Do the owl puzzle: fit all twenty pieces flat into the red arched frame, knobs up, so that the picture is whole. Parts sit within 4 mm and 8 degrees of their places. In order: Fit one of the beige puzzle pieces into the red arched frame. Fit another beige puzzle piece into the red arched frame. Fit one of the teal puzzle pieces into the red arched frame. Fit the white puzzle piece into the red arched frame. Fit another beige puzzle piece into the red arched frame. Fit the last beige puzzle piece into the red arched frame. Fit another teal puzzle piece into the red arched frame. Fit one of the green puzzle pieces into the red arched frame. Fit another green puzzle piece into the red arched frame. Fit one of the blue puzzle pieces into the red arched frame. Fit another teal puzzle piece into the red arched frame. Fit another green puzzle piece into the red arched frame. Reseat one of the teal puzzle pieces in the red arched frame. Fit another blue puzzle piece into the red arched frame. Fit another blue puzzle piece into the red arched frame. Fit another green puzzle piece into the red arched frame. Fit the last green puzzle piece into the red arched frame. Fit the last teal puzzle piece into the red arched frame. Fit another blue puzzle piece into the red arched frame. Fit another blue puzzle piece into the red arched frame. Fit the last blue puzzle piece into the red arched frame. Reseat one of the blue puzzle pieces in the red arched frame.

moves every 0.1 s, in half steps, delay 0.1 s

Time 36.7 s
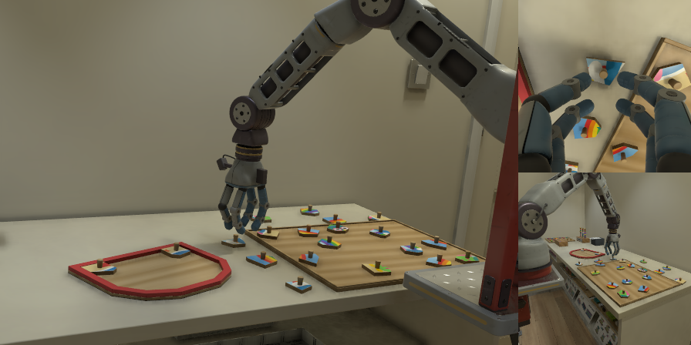C512 R501608622500600500565500576028t518478646i518522647m482522647r482478647e559483582

R501516498t500503500i500496500m500497500r500503500
R501532498t500504500i500495500m500495500r500505500
R501534498t500504500i500495500
R499522497t500504500i500495500m500495500r500505500
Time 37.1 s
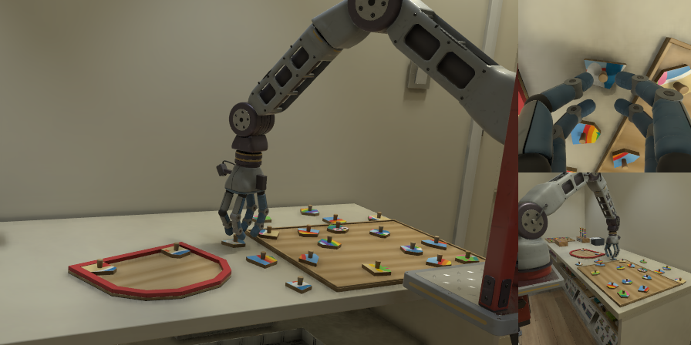C512 R501613621500600500565500576021t518482646i518518647m482518647r482482647e558485583

R499516497t500504500i500495500m500495500r500505500
R499512497t500504500i500495500m500495500r500505500
Rt500504500i500495500m500495500r500505500
Rt500504500i500495500m500495500r500505500
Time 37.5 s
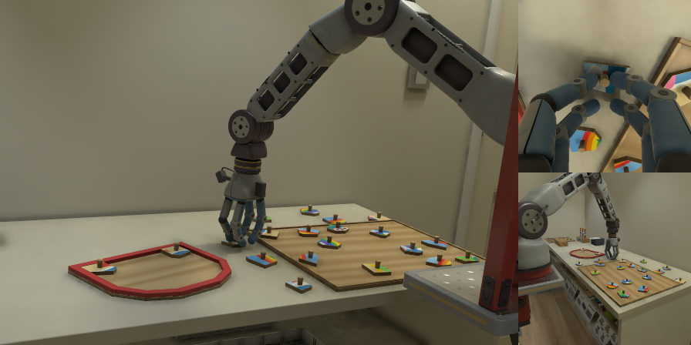C512 R501615621500600500565500576011t518486646i518513647m482512647r482487647e557487583

Rt500504500i500494500m500495500r500505500
Rt500499500i500499499m500495500r500505500
Rt500499500m500495500r500505500
Rt500504498i500494497m500497498r500503498
